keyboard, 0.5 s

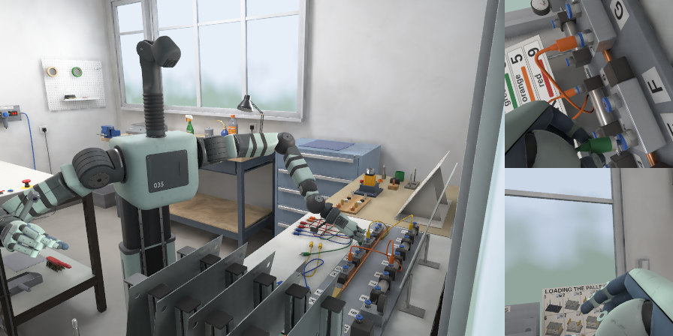R -378 312 620, 91 41 1, 22 -46 -86, 17, tips 13 19 105, 13 60 105, 5 37 62, -8 34 55. L 381 554 1128, 78 59 18, -25 4 97, 0, tips 11 -35 102, 14 -45 104, 5 -37 55, -8 -35 49. Base. Camera 632, 0 25 97, 100 1 0

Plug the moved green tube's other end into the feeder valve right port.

R> x1 L> r8 z10 thumb 0 6 1 index -1 -8 2 middle 0 0 3 ring 0 1 3
